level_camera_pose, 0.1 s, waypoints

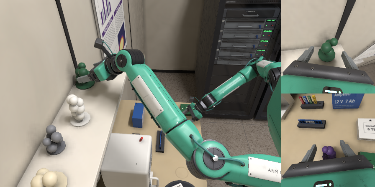R 220 1085 995, -73 67 -12, -16 1 99, 77. L -217 473 691, -79 46 40, 45 0 89, 91. Camera 1158, -3 65 76, 100 5 0
R555771499427567488484501599077 L446618423421546540545500589091

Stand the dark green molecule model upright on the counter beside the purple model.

R558764499427567488484501599077 L441621425421545541547500589091
